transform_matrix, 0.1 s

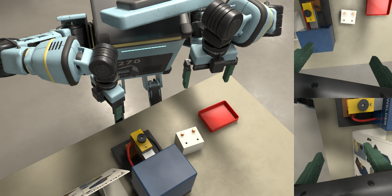R 398 -160 327, 0 0 -100, 89 46 0, 78. L 460 117 466, 0 0 -100, 0 100 0, 110. Base. Camera 966 -173 1091, -60 14 -79, 21 98 2
right matrix: -0.457 0.889 -0.004 0.398 0.889 0.457 -0.002 -0.160 0.001 -0.004 -1.000 0.327; gripper: 0.078
left matrix: -1.000 -0.002 -0.001 0.460 -0.002 1.000 0.000 0.117 0.001 0.000 -1.000 0.466; gripper: 0.110
base: 0.000 0.000 0.000

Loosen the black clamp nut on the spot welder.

right matrix: -0.194 0.981 -0.001 0.405 0.981 0.194 0.000 -0.144 0.000 -0.001 -1.000 0.309; gripper: 0.075
left matrix: -1.000 -0.001 -0.001 0.460 -0.001 1.000 0.000 0.117 0.001 0.000 -1.000 0.467
